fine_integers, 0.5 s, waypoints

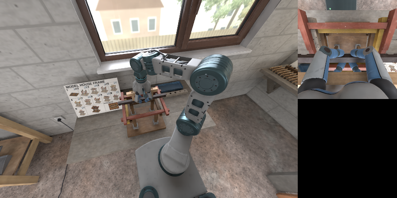R 421 82 309, 0 0 -100, 72 70 0, 26, tips 0 -26 157, 26 0 157, 0 19 157, -19 0 157. Base. Head -14 52. Camera 13 144 821, 60 -15 -78, -25 -97 0
42069,8166,30923,12219,28940,-2,2595,0,-2596,15668,2608,0,15685,0,1900,15674,-1924,0,15658,0,0,0,-2509,9020

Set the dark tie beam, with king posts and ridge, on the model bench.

42253,7623,31103,12078,28974,42,1140,0,-1865,15403,1232,0,15092,0,580,15035,-713,0,15093,6,0,-3,-2525,9014
